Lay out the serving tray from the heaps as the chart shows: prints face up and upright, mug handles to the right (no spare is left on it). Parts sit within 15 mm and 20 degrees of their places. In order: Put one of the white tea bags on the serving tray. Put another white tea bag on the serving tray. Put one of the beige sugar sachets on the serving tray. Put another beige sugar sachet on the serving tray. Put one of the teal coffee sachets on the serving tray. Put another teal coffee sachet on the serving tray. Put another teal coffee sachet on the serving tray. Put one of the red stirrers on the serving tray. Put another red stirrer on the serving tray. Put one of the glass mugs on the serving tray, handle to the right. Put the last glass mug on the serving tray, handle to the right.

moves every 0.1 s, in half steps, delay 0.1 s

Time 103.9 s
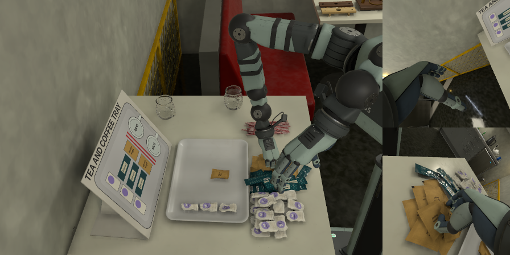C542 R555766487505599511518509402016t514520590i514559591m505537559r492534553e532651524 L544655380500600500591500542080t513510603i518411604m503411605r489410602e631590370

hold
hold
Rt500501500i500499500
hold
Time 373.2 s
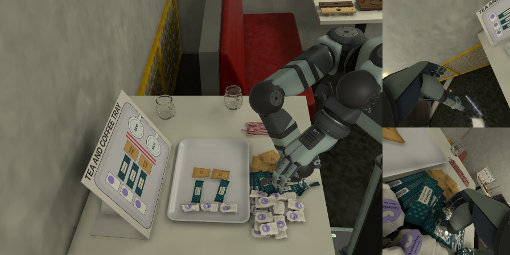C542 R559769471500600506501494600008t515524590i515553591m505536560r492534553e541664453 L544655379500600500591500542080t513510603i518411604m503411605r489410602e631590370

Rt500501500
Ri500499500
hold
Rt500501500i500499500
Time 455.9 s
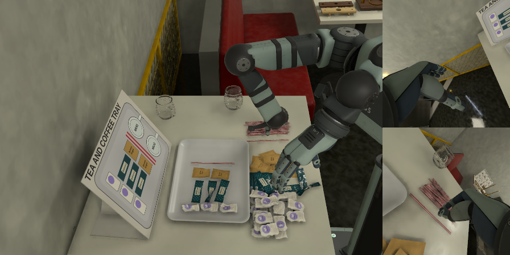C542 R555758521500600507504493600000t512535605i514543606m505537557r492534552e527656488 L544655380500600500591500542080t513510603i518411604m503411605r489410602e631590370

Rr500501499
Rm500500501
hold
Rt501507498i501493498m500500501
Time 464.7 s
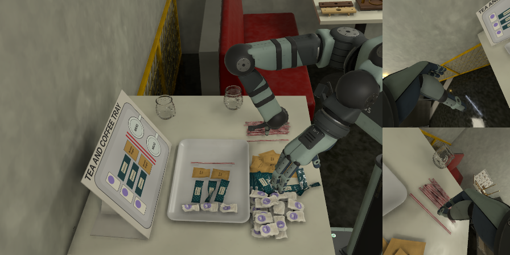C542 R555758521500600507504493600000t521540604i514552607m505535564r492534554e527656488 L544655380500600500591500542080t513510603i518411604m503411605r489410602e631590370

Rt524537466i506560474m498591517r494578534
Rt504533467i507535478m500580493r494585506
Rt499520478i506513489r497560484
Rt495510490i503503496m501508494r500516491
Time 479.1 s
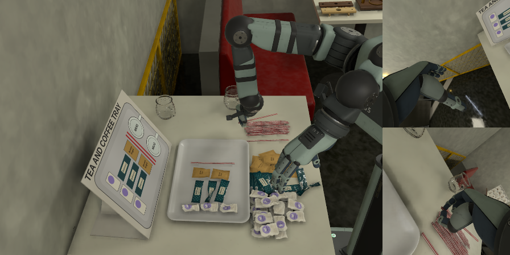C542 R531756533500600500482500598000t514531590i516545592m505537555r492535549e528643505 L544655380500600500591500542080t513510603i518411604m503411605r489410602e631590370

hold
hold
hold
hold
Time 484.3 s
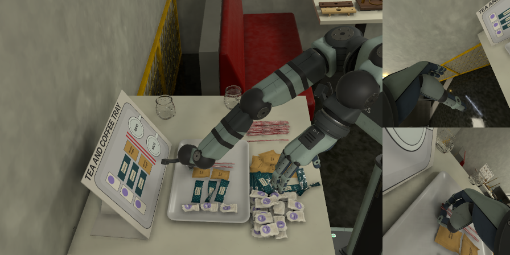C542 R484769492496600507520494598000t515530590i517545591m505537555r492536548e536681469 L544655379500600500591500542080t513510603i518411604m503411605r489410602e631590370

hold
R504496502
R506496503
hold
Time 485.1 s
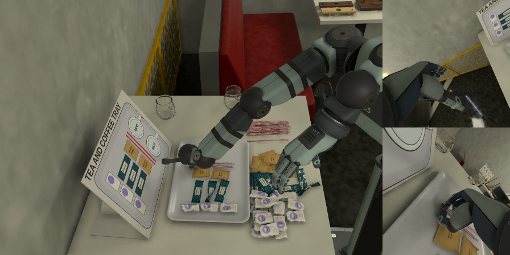C542 R484768492496600507520494598000t515530590i517545591m505537555r492536548e536681469 L544655379500600500591500542080t513510603i518411604m503411605r489410602e631590370

hold
hold
R504500502
R504502502i500497499
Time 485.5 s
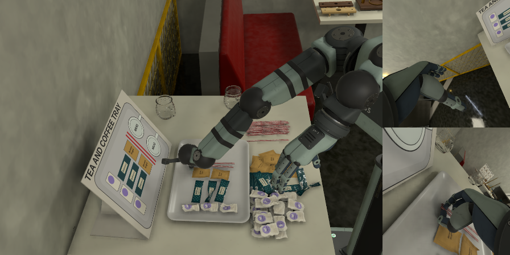C542 R484768492496600507520494598000t515530590i517545591m505537555r492536548e536681469 L544655379500600500591500542080t513510603i518411604m503411605r489410602e631590370

R504502502t500501500i500499500
Rt500499500i500501500
hold
Rt500499500i500501500
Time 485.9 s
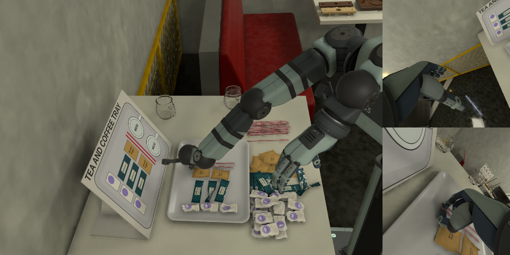C542 R484769492496600507521494598000t515529590i517545592m505537555r492536548e536682469 L544655379500600500591500542080t513510603i518411604m503411605r489410602e631590370

Rt500499500i500501500
Rt500497500i500504500
Rt500496500
Rt500497500i500504500
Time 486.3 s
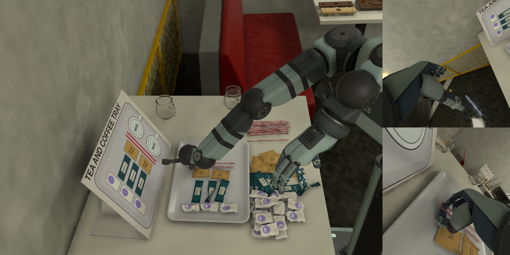C542 R484769492496600507520494598002t515528590i517548591m505537555r492536548e536682469 L544655379500600500591500542080t513510603i518411604m503411605r489410602e631590370

Rt500500499i500502500
R504494502t500502500
R504480502i500499500
R503462503i499501500m500500502r500499502
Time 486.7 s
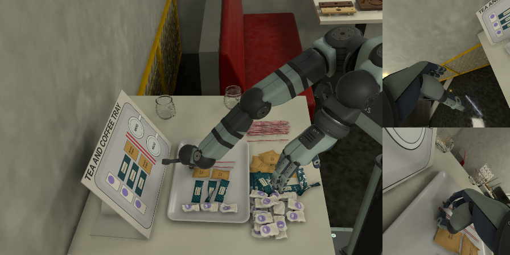C542 R484769492496600507520494598004t515527590i517550591m505537555r492536548e536681469 L544655379500600500591500542080t513510603i518411604m503411605r489410602e631590370

R503446506m500499505r500499504
R503438511500498500500t500499500i499503500m500500505r500499505
R501442518500486500500t499495500i498506500m500500505r500499505
R501448527500472497500t499491501i498509500r500499504
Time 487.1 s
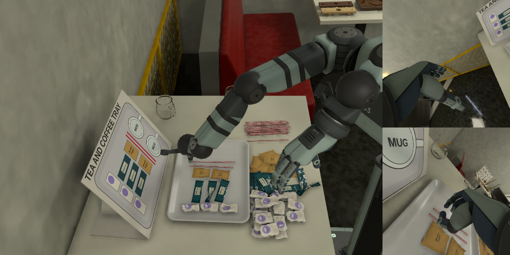C542 R484757494496600507518494598004t515527590i516552591m505537559r492535552e532668471 L544655379500600500591500542080t513510603i518411604m503411605r489410602e631590370

R499454531500466497500t499490500i498511500m500500503
R499458537500464497500t499489501i499511500m500500501
R498460538500464497500t499489501i499511501m500500501
R498460538499464499500t499488505i499511505
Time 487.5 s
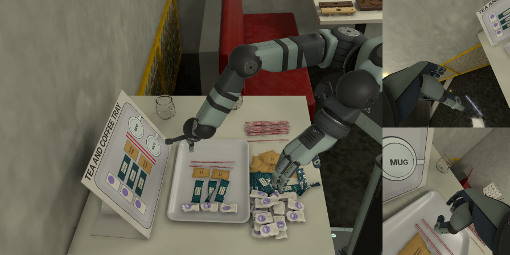C542 R484748501496600505492494600022t514516591i513564591m505537562r492534555e529650478 L544655380500600500591500542080t513510603i518411604m503411605r489410602e631590370

R499460537499464499500t499487508i500509507
R499458540499464499500t499488511i499511511
R498458538500464497500t501488510i500509510
R498460538500464497500t501489505i500511505
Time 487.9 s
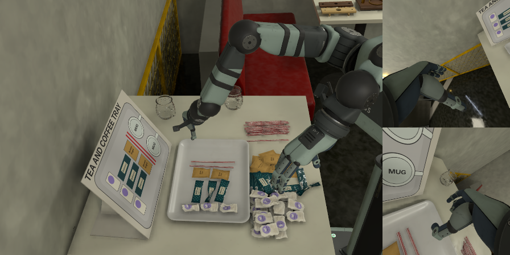C542 R483739509496600503465496594044t513501601i512578602m505537562r492534555e530637486 L544655380500600500591500542080t513510603i518411604m503411605r489410602e631590370

R498460538500464500500t501491501i501508501
R499460537500464500500t499494499
R499460537500464497500t499497499i500503499
R498458538500464497500
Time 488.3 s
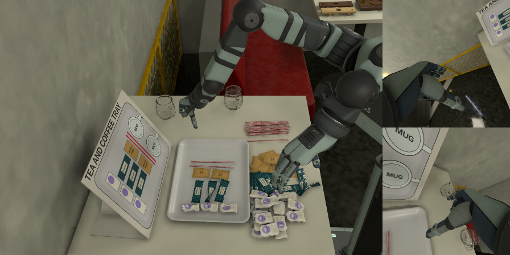C542 R482731517497600503441496581059t513490603i513588604m505537562r492534555e533626495 L544655380500600500591500542080t513510603i518411604m503411605r489410602e631590370

R498458538499464499500
R498458538499464499500e530464563
R499460537499464499500
R500460538499464499500
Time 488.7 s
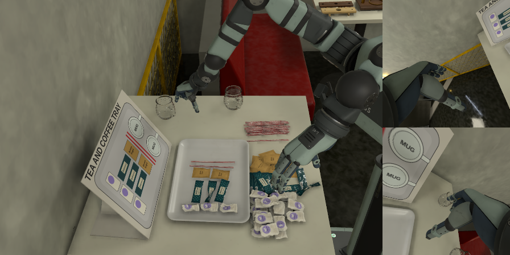C542 R481722526498600501421498561060t513490603i513587604m505537562r492534555e539616508 L544655380500600500591500542080t513510603i518411604m503411605r489410602e631590370

R499458537501464499500
R498458535501464499500
R498458535499464499500
R498460535499464499500
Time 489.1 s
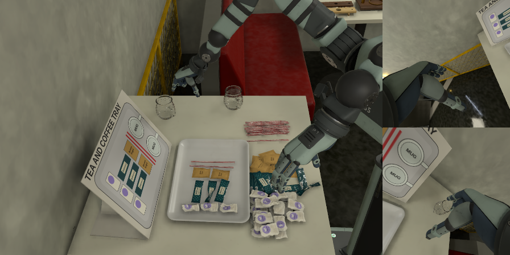C542 R480713534499600501407499538060t513489603i513587604m505537562r492534555e547610519 L544655380500600500591500542080t513510603i518411604m503411605r489410602e631590370

R499468531500470497500
R498476524501478499500
R500484511500488500500
hold
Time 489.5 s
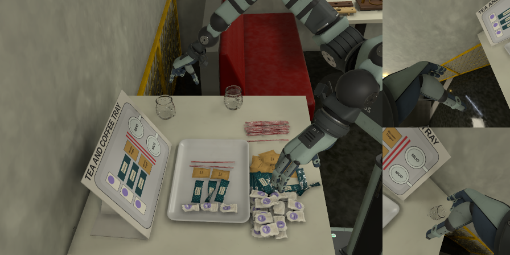C542 R479707540500600501402500518060t513489603i513587604m505537562r492534555e552609526 L544655380500600500591500542080t513510603i518411604m503411605r489410602e631590370

hold
hold
hold
hold
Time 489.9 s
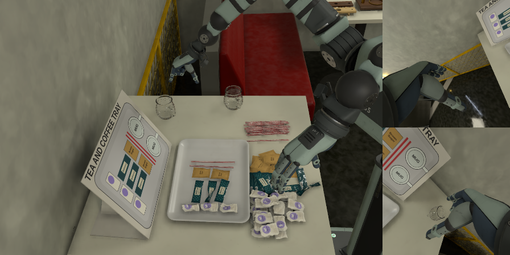C542 R479707540500600500402500518060t513489603i513587604m505537562r492534555e553608527 L544655380500600500591500542080t513510603i518411604m503411605r489410602e631590370

hold
R503500497
hold
hold
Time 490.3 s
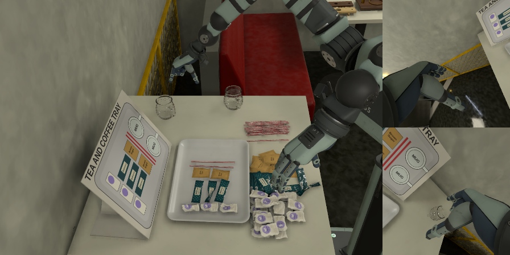C542 R479707540500600500402500518060t513489603i513587604m505537562r492534555e553608527 L544655380500600500591500542080t513510603i518411604m503411605r489410602e631590370

hold
hold
hold
Ri502502500m500500507
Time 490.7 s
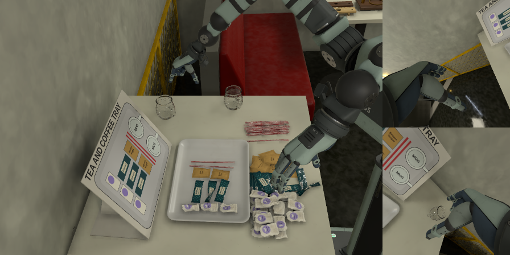C542 R479707540500600500402500518060t513489603i513587604m505537562r492534555e553609527 L544655380500600500591500542080t513510603i518411604m503411605r489410602e631590370

Ri504502500m499505524
Ri506502500m499527539
Ri506501500m500548535
Rm501547520
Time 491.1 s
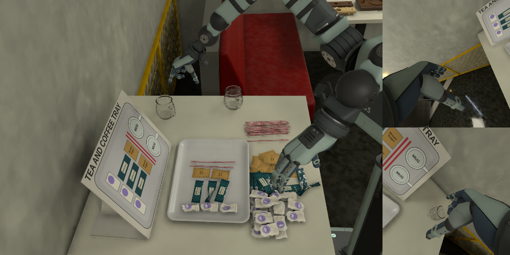C542 R479707540500600500402500518066t513490603i517589604m504548594r492534555e553609527 L544655380500600500591500542080t513510603i518411604m503411605r489410602e631590370

Rm501529505
Rm501513500
hold
hold
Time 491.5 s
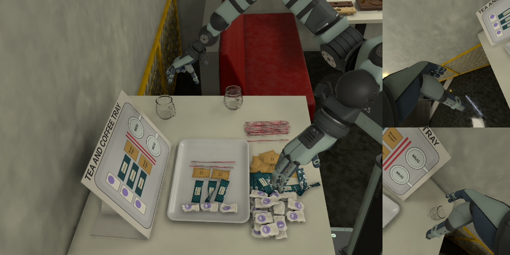C542 R479707540500600500402500518081t513490603i520589604m505588605r492534555e553609527 L544655380500600500591500542080t513510603i518411604m503411605r489410602e631590370

L504500499
R503508500e497512500 L504510499e497510500
R503522500e497528500 L503524497e496526501
R503538497e497542500 L501538499e496538501
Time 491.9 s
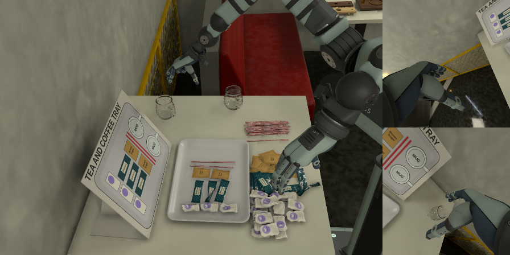C542 R479709540500600500402500518081t513490603i520589604m505589605r492534555e553609527 L544657380500600500591500542080t513510603i518411604m503411605r489410602e631591370

R501548499e494548500 L503548500e494544500
R503550500e493550501 L504552499e494544497
R503540500e497544500 L504544499e496542498
R504538499e499542499 L504540499e497540500
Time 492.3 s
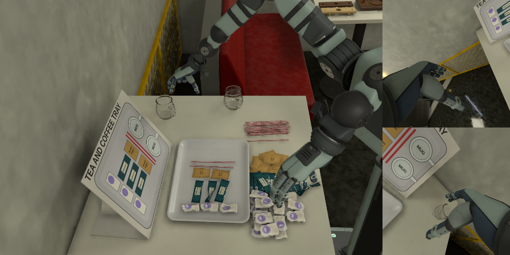C542 R479720540500600500402500518081t513490603i520589604m505589605r492534555e552619527 L544668380500600500591500542080t513510603i518411604m503411605r489410602e631600369

R504536499e499542499 L504536499e499540501
R504536499e499542499 L504536499e496540501
R501530499e500538497 L503532500e499540501
R501518499e503528497 L503520500e500532503
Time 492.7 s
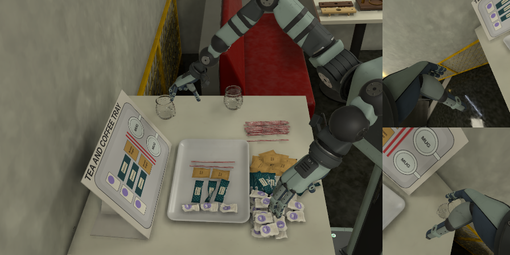C542 R479728540500600500402500518081t513490603i520589604m505589605r492534555e552628527 L544676380500600500591500542080t513510603i518411604m503411605r489410602e631609369

hold
hold
hold
hold
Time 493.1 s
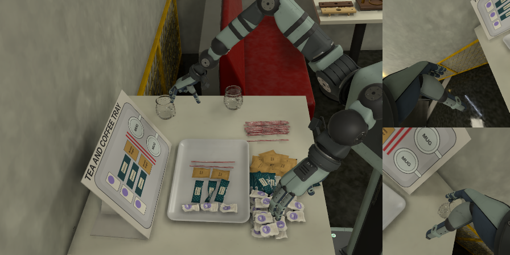C542 R479730540500600500402500518081t513490603i520589604m505589605r492534555e553631527 L544677380500600500591500542080t513510603i518411604m503411605r489410602e631613370

hold
hold
hold
hold
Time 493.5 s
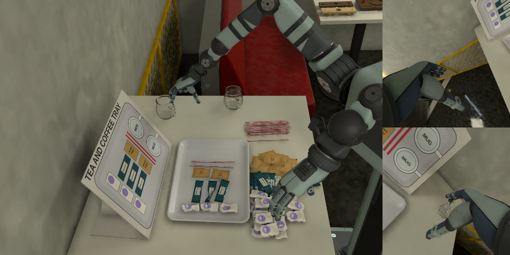C542 R479730540500600500402500518081t513490603i520589604m505589605r492534555e553631527 L544677380500600500591500542080t513510603i518411604m503411605r489410602e631613370

R493500513500498500500
R478500529500496500500
R461504549500492500500
R445506564500490500500
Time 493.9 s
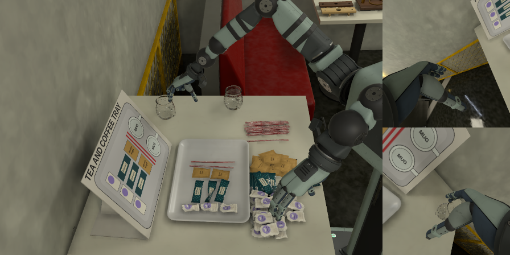C542 R476730544500600500401500516081t513490603i520589604m505589605r492534555e552633529 L545677380500600500591500542080t513510603i518411604m503411605r489410602e631613370

R436508572500488500500
R433508572500488500500
R439510566501490501500
R450514558500492503500
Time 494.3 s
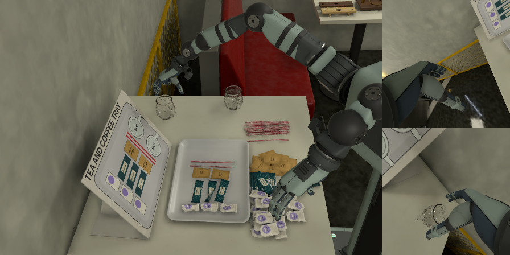C542 R461733560501600500400501507081t513490603i520589604m505589605r492534555e545648535 L544677380500600500591500542080t513510603i518411604m503411605r489410602e631613370

R472520537
R493526515
R500518500
R503508497501500501500
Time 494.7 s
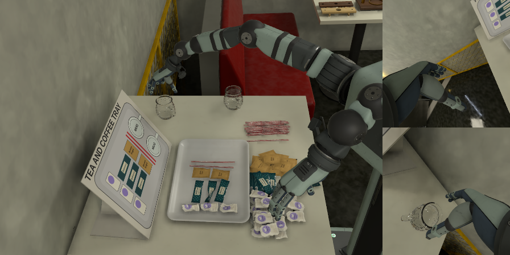C542 R456738567501600500400501504081t513490603i520589604m505589605r492534555e541664538 L544677380500600500591500542080t513510603i518411604m503411605r489410602e632613370

hold
R503500497
hold
hold
